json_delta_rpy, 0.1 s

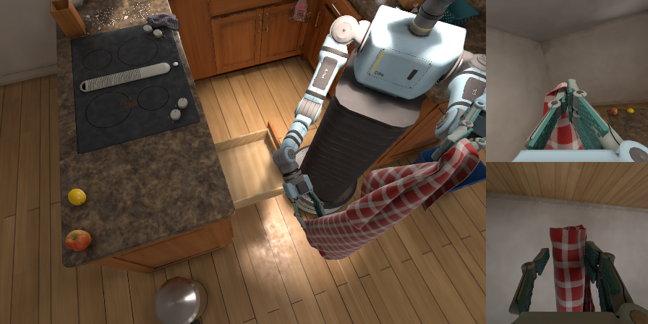R 616 -53 1074, 53 73 -44, -81 59 0, 62. L 616 31 1629, 84 -54 9, -52 -83 -20, 2. Camera 923 -159 1970, -39 -20 -90, -45 89 0

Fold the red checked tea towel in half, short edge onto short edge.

{"right": {"position": {"x": 0.2, "y": -0.2, "z": -0.3}, "grip": 0.18}, "left": {"grip": 0.00}}
